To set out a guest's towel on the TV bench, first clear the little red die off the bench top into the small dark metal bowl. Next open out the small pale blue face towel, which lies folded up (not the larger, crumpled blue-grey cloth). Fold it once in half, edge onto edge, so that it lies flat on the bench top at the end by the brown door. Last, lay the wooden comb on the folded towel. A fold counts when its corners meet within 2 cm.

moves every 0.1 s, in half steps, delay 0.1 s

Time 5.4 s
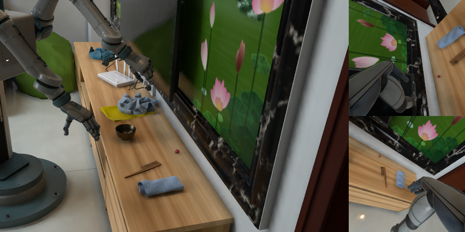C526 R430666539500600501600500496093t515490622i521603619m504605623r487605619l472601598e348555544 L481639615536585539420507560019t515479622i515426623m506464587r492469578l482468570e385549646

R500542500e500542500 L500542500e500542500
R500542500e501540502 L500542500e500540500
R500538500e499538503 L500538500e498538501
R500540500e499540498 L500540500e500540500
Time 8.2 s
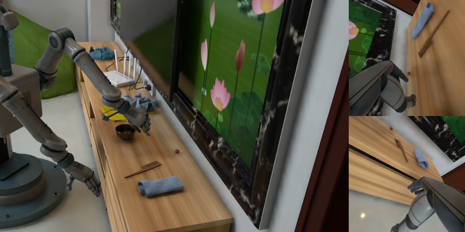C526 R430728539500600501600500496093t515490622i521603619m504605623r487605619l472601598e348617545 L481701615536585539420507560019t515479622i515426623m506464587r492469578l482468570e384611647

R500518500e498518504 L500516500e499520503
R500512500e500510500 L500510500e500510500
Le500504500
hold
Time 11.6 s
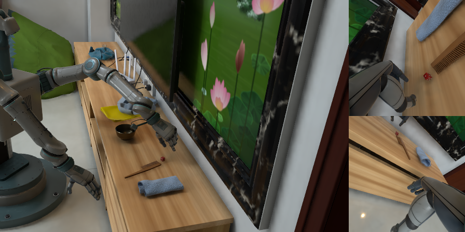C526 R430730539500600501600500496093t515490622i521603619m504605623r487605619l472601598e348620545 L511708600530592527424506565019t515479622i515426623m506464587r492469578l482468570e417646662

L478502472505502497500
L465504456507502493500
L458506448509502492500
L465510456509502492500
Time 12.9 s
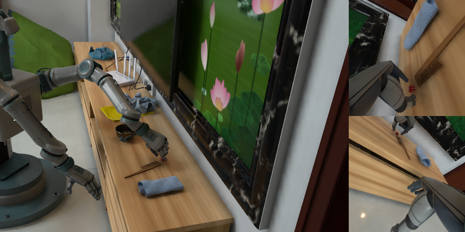C526 R430730539500600501600500496093t515490622i521603619m504605623r487605619l472601598e348620545 L502714590536587534425505566019t515479622i515426623m506464587r492469578l482468570e414644652

L505510504
L505510504
L505510504
L504508502501500497500
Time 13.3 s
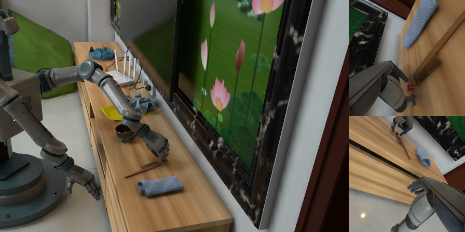C526 R430730539500600501600500496093t515490622i521603619m504605623r487605619l472601598e348620545 L503716590536587534425505566019t515479622i515426623m506464587r492469578l482468570e415646652

L504510502
L500500500500500500500
hold
hold
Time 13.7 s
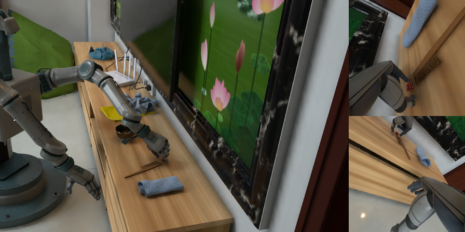C526 R430730539500600501600500496093t515490622i521603619m504605623r487605619l472601598e348620545 L504717591537587534425506566019t515479622i515426623m506464587r492469578l482468570e415646652

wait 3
Lt500496500i500508499
Li500509499
Lt500496500i500506499
Lt500496500i500501500
Lt500496500
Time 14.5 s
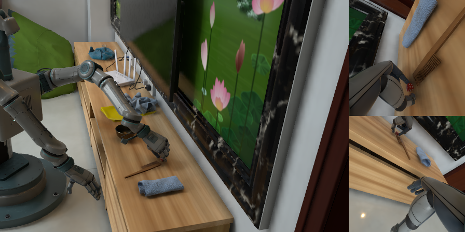C526 R430730539500600501600500496093t515490622i521603619m504605623r487605619l472601598e348620545 L504717591537587534425506566011t515475622i515434622m506464587r492469578l482468570e415646652

Lt500496500
Lt500496500i500501500
Lt500496500
Lt500496500
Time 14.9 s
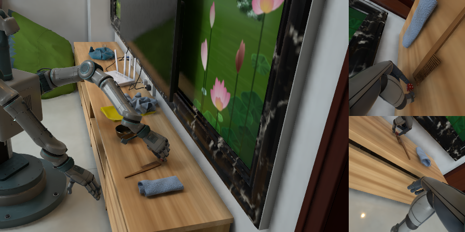C526 R430730539500600501600500496093t515490622i521603619m504605623r487605619l472601598e348620545 L504717591537587534425506566007t515470622i515434623m506464587r492469578l482468570e415646652

Lt500496500i500501500
Lt500496500i500501500
Lt500496500i500497500
Lt500496500
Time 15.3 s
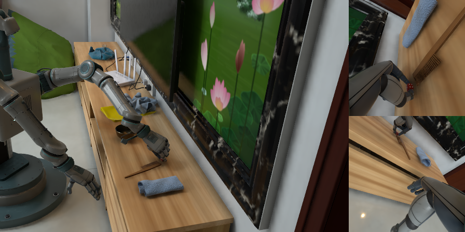C526 R430730539500600501600500496093t515490622i521603619m504605623r487605619l472601598e348620545 L504717591537587534425506566001t515466622i515435623m506464587r492469578l482468570e415646652

hold
Lt500496500i500496500
Li500496500
Lt500496500i500496500
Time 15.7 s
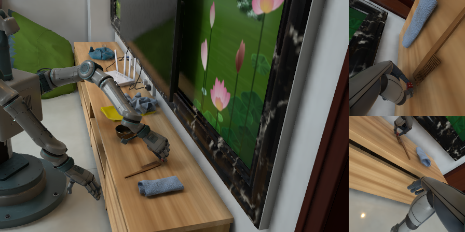C526 R430730539500600501600500496093t515490622i521603619m504605623r487605619l472601598e348620545 L504717591537587534425506566000t515461622i515431623m506464587r492469578l482468570e415646652

Lt500496500i500496500
hold
Lt500499499i500499500
Lt500494497i500507500m501501497r500501498l501500499
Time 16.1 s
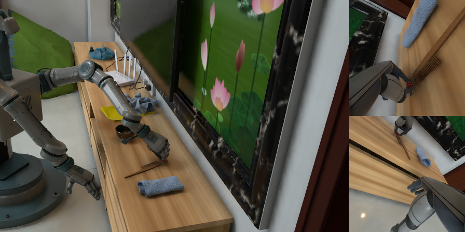C526 R430730539500600501600500496093t515490622i521603619m504605623r487605619l472601598e348620545 L504717591537587534425506566000t516459623i516427623m506463587r492469578l482468570e415646652

Lt501488494i501513498m501502496r500501496l501501496
Lt501487494i501513498m501502496r500501496l502501496
Lm500502496r500501496l502501496
Lm500502496r500501496l502500496
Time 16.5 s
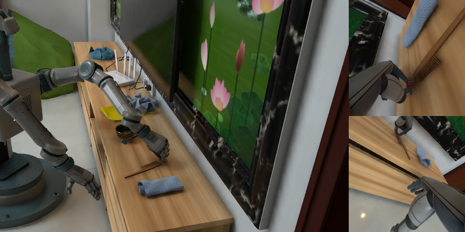C526 R430730539500600501600500496093t515490622i521603619m504605623r487605619l472601598e348620545 L504717591537587534425506566000t516457621i516431622m507464585r492470575l483469566e415646652

Lm500502496r500501496l501501496
Li501511498m500502496r500501496l501501496
Lm500502496r500501496l500501496
Lm500502496r500501496
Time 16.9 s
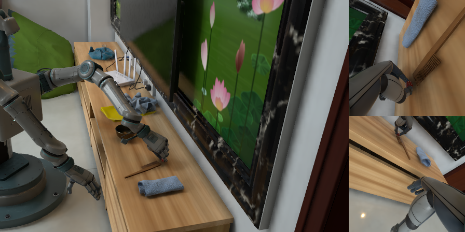C526 R430730539500600501600500496093t515490622i521603619m504605623r487605619l472601598e348620545 L504717591537587534425506566000t516457621i515431622m506464583r492471570l484470560e415646652

Lm500502496r500501496l500499498
Ri499500500m500496501r500499500 Lm500502496r500500496
Ri497500500m500479500r500485503l500495503
Ri496500500m501450487r500456498l502473507 Lt500489495m501501496r500500497l500499499
Ri496500500m502443471r503436474l506447497
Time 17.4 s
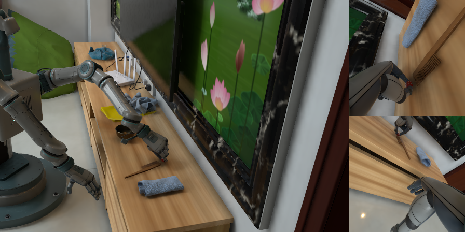C526 R430730539500600501600500496092t515490622i519603619m504590624r487595622l472598601e348620545 L504717591537587534425506566000t516457621i515431622m506465581r492472566l483469558e415646652

Rm502460470r504447459l509443475 Lm500501496r500500497
Rr503474467l508462467
Ri499500500m501494492r501492481l504486477 Lm500501496
Rm500496493r500498494l502496490
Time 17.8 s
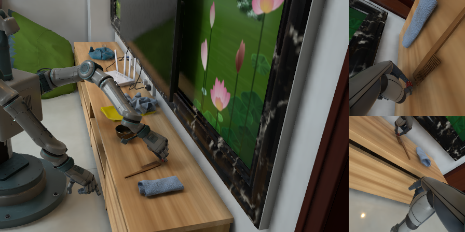C526 R430730539500600501600500496066t515490622i516603619m506539593r491533584l480535578e348620545 L504717591537587534425506566000t516457621i515431622m506465578r492472564l483469556e415646652

Rr500499495l502498495 Lm500501496
Rr500500498l501499498 Lm500501496
Rm500500499r500500498l501500499e497502495
Li502512498m500501496
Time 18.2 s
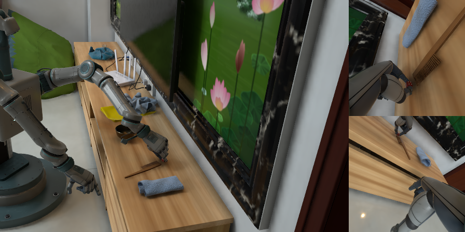C526 R430730539500600501600500496065t515490622i515603619m506536587r491532579l481532571e347620545 L504717591537587534425506566000t516457621i515431622m507466574r492472564l483469556e415646652

Re497502492
Rl501500500
hold
Re497502495
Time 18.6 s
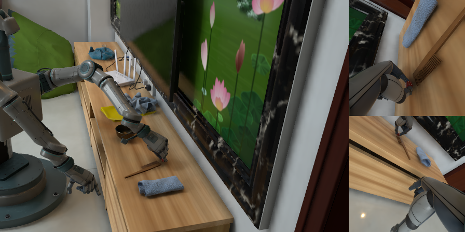C526 R430730539500600501600500496065t515490622i515603619m506536587r491532579l481532571e347620544 L504717591537587534425506566000t515457620i516431623m507467571r492472564l483469556e415646652

hold
Re496502493
R500500500
hold
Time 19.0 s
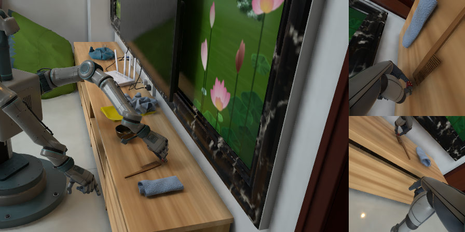C526 R430730539501600501600499496065t515490622i515603619m506536587r491532579l482532571e346621543 L504717591537587534425506566000t515457620i516431623m507467571r492472564l483469556e415646652

Re497502495
R499500498
Re497502492
Re497502492
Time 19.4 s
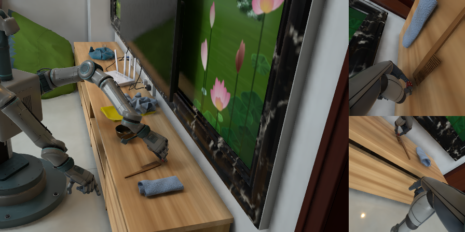C526 R430730539501600501600499496065t515490622i515603619m506536587r491532579l482532571e346621542 L504717591537587534425506566000t515457620i516431623m507467571r492472564l483469556e415646652

Re497504492
R500502500e497504492
Re496504490
Re494506487
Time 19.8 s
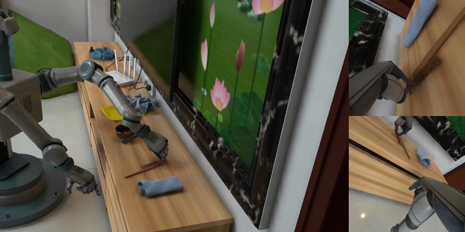C526 R430730539501600501600499497065t515490622i515603619m506536587r491532579l482532571e345622540 L504717591537587534425506566000t515457620i516431623m507467571r492472564l483469556e415646652

R503490501500504500500t500512500i500489503e490500492 L495488496t501490496
R507472503500510500500e488490503 L487466491
R511448507502516499500t500511500i500490503e485478517 L475444501498498501500
R516430511503522501500t500508495i499492496e481470526 L461436524496492505500
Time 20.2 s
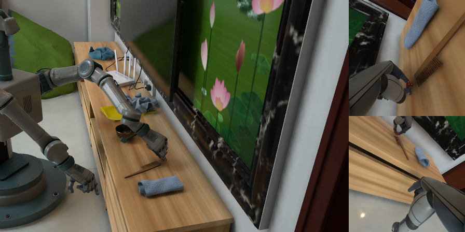C526 R431726540501600501600499491049t515501622i515594621m506536587r491532579l482532571e342620540 L502712590537587534425506566000t515457621i516431623m507467571r492472564l483469556e413641654

R521418515503526501500t500511487i501487484e478470525 L450438548494486509500
R524414516503528498500t500509487i501489483e481472526 L445448563493482511500
R531422519503530498500t501511489i501491488 L441462572491484513500
R543434523504530500500t502512493i502490496 L437474577489486512500
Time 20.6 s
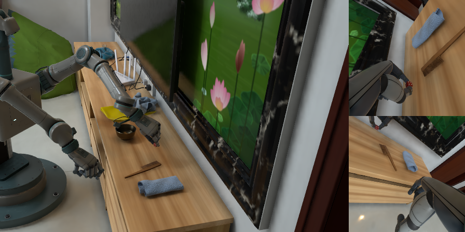C526 R436709543502600504596499472030t515513610i516579607m506536587r491532579l482532571e339613547 L490700601528590533419505558000t515457621i516431623m507467571r492472564l483469556e407627668

R557454531504530500500t501511496i501491500 L434484579489488512500
R568474538503530498500i501494498m500499499r500499498l501500499 L433492577490490511500
R574488543501528497500t500502499i500498500m500500499r500500499l501500500 L434496579490492511500
R576494542502526496500t501504498i501493497m500500499r500499498l501500499 L435498576490492511500
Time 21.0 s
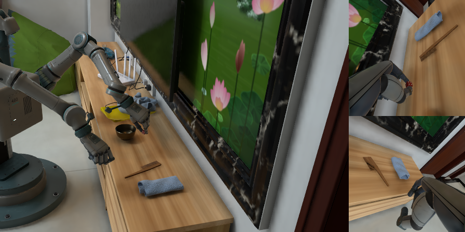C526 R450700550504600507587500450013t517525605i518570605m506536586r491531578l482532570e350614560 L476697618519595526414503551000t515457621i516431623m507467571r492472564l483469556e399620688

R569496539502524496500t501512496i502485494m500499496r500499496l501499497 L439498571490492511500
R558498532501520497500t500502499i500497499m500500501r500500499l501500500 L447500562492492510500
R544498525501514497500t500496501i499507503r500500501l500501502e534528521 L459500547494494509500
R528498515502510499500e521520508 L472500531
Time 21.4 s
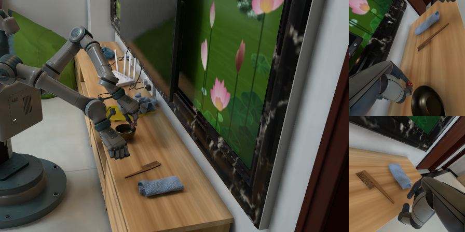C526 R464699558506600507577500436002t517531602i519562602m506536585r491531576l482532569e360621569 L463696632512597520411502546000t515457621i516431623m507467571r492472564l483469556e391620704

R517498508r500500501e513512509 L484500520500498504500
Re504504507 L494502509499498503500
hold
hold
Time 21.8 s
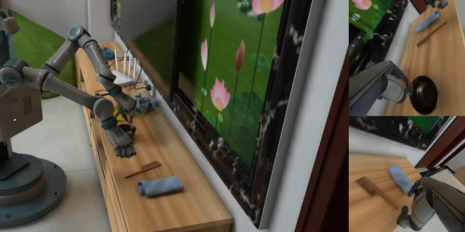C526 R467699559507599508575500434012t518526603i518569605m506536587r491531578l481533570e362623570 L460696635510598519411500545000t515457621i516431623m507467571r492472564l483469556e389620707

hold
R518506510499506498500 L488514503
R538514523501512497500 L477530505
R558522539502516499500 L480544506
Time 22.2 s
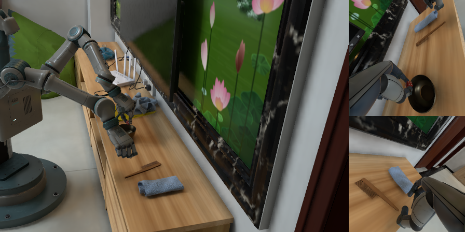C526 R471700562508599508572500430012t518526603i518569605m506536587r491531578l481533570e366626573 L457699636509598519411500545000t515457621i516431623m507467571r492472564l483469556e389621708

R568526545502518499500e558586521 L486548504
R559538541501514497500e551590506 L492552503e514504489
R539544525501510497500e536574506 L498550501
R524538511e521550508 L500538500
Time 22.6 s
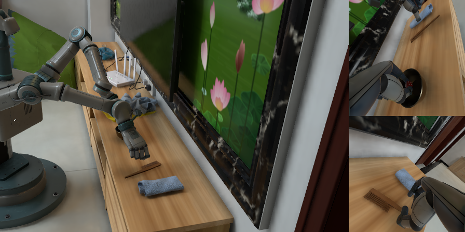C526 R483708569509599508564500423012t518526603i518569605m506536587r491531578l481533570e376644575 L456710636509598519411500545000t515457621i516431623m507467571r492472564l483469556e392622706

R511532507e510528501 L500528500
R503516501 L500514500
R502504499
hold
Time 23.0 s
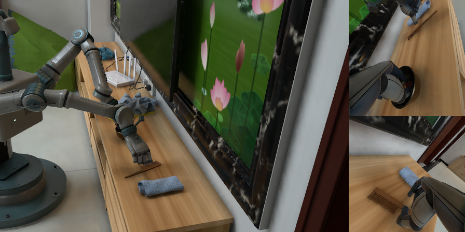C526 R484712570510599508564500423012t518526603i518569605m506536587r491531578l481533570e378648575 L456714637509598519411500545000t515457621i516431623m507467571r492472564l483469556e393623705

hold
Lt502492497i501509498
Lt500497499i500503500r500500499
Lt500501500i500499500r500500499
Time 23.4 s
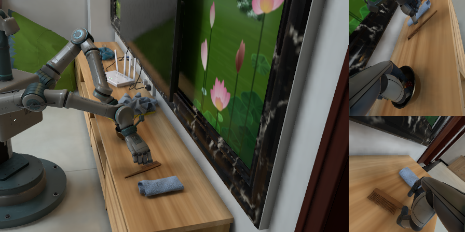C526 R485712570510599508564500423012t518526603i518569605m506536587r491531578l481533570e378648575 L456714637509598519411500545000t516457621i516430623m507467571r492472564l483469556e393623705

Lt500503500i500497500r499500500
Lt500505500i500495500r499500500
Li500496500r500500499
Lt500513500i500499500m500500505r500500503l500500502
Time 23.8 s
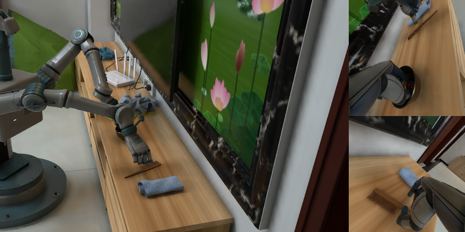C526 R485712570510599508564500423012t518526603i518569605m506536587r491531578l481533570e378648575 L456714637509598519411500545001t516462621i516426623m507467570r492472564l483469556e393623705

Lt500512501i500502500m500498509r500498509l500500505
Lt499510501i499505500m500498509l500500509
Lm500499503r500498507l500500509
Lt500503500m500499503
